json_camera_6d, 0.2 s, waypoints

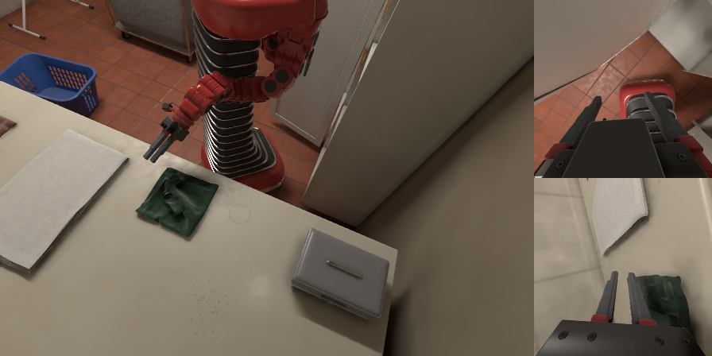R -365 -65 883, -65 76 0, 34 29 90, 18. L 206 -651 1679, -12 52 84, 38 81 -45, 80. Camera 1750, 12 -52 -84
{"right": {"position": [-0.365, -0.065, 0.883], "rotation": [-0.680, -0.582, 0.445, 0.339, 0.288, 0.895], "gripper": 0.018}, "left": {"position": [0.206, -0.651, 1.679], "rotation": [0.918, -0.265, 0.296, 0.379, 0.811, -0.446], "gripper": 0.080}}

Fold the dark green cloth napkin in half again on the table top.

{"right": {"position": [-0.359, -0.070, 0.873], "rotation": [-0.735, -0.638, 0.229, 0.187, 0.133, 0.973], "gripper": 0.018}, "left": {"position": [0.206, -0.651, 1.679], "rotation": [0.917, -0.265, 0.297, 0.379, 0.810, -0.447], "gripper": 0.080}}
